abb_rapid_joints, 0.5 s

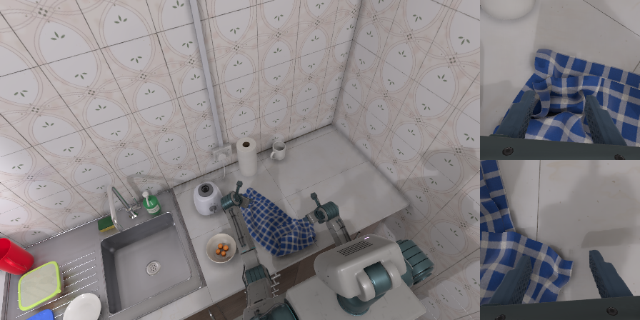R joints -1 2 121 4 -95 -5, 497 -238 922, 43 5 -90, 11 -99 0, 63. L joints 33 -12 70 21 -78 -50, 738 17 937, 37 -53 -77, -82 -57 0, 55. Torso joints 857. Camera -10 277 2236, 60 -20 -77, -41 -91 -8
T_ROB_R: MoveAbsJ [-0.6,1.6,121.0,4.1,-95.1,-4.6], vmax, fine, tool0;
T_ROB_R: g_MoveTo 63.3;
T_ROB_L: MoveAbsJ [33.1,-11.9,70.3,20.6,-77.7,-50.4], vmax, fine, tool0;
T_ROB_L: g_MoveTo 54.8;
Set_torso [857.0];

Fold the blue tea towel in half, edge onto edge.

T_ROB_R: MoveAbsJ [11.8,1.3,112.6,9.3,-96.5,-13.6], vmax, fine, tool0;
T_ROB_R: g_MoveTo 55.2;
T_ROB_L: MoveAbsJ [33.1,-11.9,70.3,20.5,-77.7,-50.4], vmax, fine, tool0;
